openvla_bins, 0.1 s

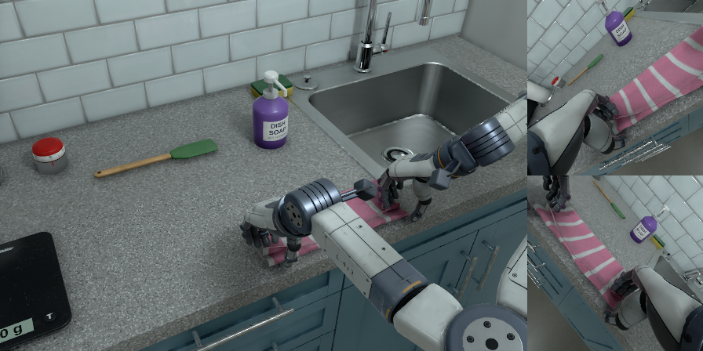R 256 61 923, 0 78 63, -72 -44 54, 40, tips 15 19 124, 21 74 126, 4 75 125, -12 75 122, -28 77 109. L 27 125 838, -2 77 64, 45 57 -68, 40, tips 15 -19 124, 21 -74 125, 4 -74 125, -12 -75 122, -28 -77 109. Camera 659, 1 -77 -63

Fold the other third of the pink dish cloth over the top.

133 125 121 128 129 129 108 128 128 128 128 128 128 128 128 128 128 128 128 128 128 128 130 126 121 130 126 128 107 128 128 128 128 128 128 128 128 128 128 128 128 128 128 128
